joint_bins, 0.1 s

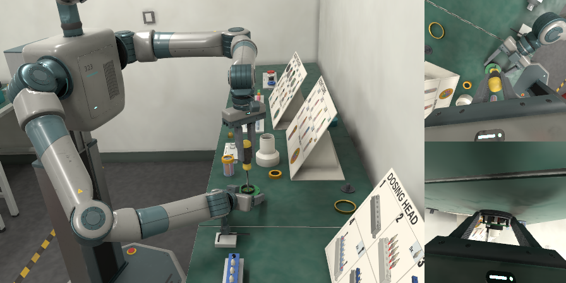R joints 40 28 -64 84 -76 41 -68, 601 46 18, 8 90 -44, -100 9 0, 91. L joints 90 17 -94 91 89 -86 34, 613 17 190, 0 1 -100, -66 -75 -1, 29. Torso joints 765. Base. Camera 963 -1026 780, -37 82 -44, 93 37 -9

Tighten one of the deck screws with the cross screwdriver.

128 128 128 128 128 128 128 162 129 128 127 128 128 129 86 0 129 128 128 128
